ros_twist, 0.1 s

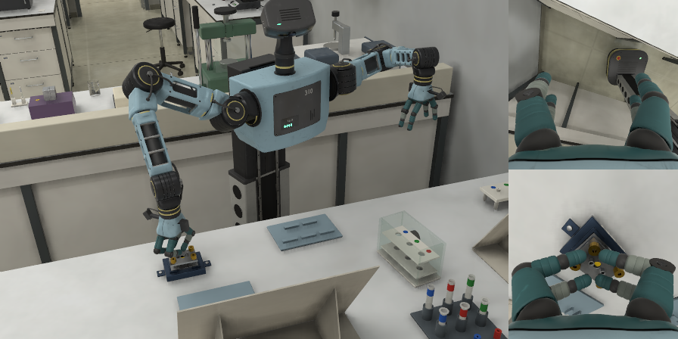R 219 -531 53, 3 1 -100, -44 90 0, 13, tips 19 -15 108, 19 14 109, -19 10 107, -19 -10 107. L 278 402 211, 0 0 -100, 0 -100 0, 112, tips 19 66 131, 19 -66 131, -19 -66 131, -19 66 131. Base. Camera 1362 -1052 988, -72 50 -48, 59 81 -4

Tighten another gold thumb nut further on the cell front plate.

right_twist: {linear: {x: 0.041, y: -0.008, z: 0.000}, angular: {x: -0.01, y: 0.02, z: 1.74}}
right_gripper: {position: 0.013}
right_thumb: {thumb_x: 0.000, thumb_y: -0.002, thumb_z: 0.011}
right_index: {index_x: 0.000, index_y: 0.000, index_z: 0.000}
right_middle: {middle_x: 0.000, middle_y: 0.011, middle_z: 0.015}
right_ring: {ring_x: 0.000, ring_y: -0.011, ring_z: 0.015}
left_twist: {linear: {x: 0.001, y: 0.003, z: -0.001}, angular: {x: 0.00, y: 0.00, z: 0.00}}
left_gripper: {position: 0.112}
left_thumb: {thumb_x: 0.000, thumb_y: 0.000, thumb_z: 0.000}
left_index: {index_x: 0.000, index_y: 0.000, index_z: 0.000}
left_middle: {middle_x: 0.000, middle_y: 0.000, middle_z: 0.000}
left_ring: {ring_x: 0.000, ring_y: 0.000, ring_z: 0.000}
cmd_vel: {linear: {x: 0.000, y: 0.000}, angular: {z: 0.00}}
